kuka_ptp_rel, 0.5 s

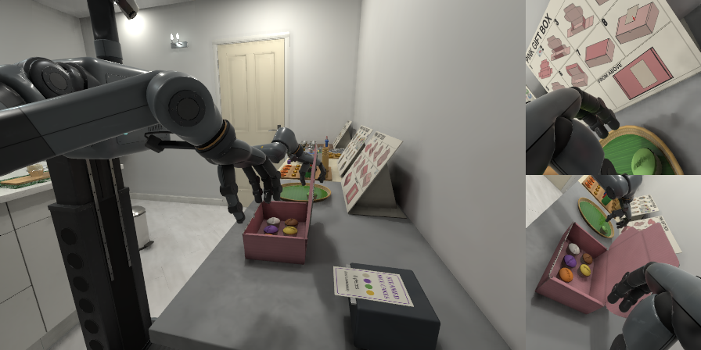R joints 13 65 -10 124 86 -64 -38, 518 -218 196, 23 4 -97, 29 95 10, 62, tips 16 7 124, 27 86 125, 6 86 125, -16 86 121. L joints 17 34 -23 98 -5 -81 51, 613 342 88, 3 25 -97, -89 -43 -14, 57, tips 17 -10 124, 27 -83 125, 6 -84 125, -13 -40 66. Torso joints 739. Base. Camera 638 -622 362, -23 94 -25, 97 23 -2

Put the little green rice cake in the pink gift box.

R: PTP_REL {A1 0.14, A2 -0.06, A3 -0.14, A4 -0.13, A5 -0.03, A6 -0.03, A7 -0.01}
R: GRIP(62.3)
L: PTP_REL {A1 -0.21, A2 -0.30, A3 -0.12, A4 -1.45, A5 -0.37, A6 1.25, A7 0.78}
L: GRIP(57.2)
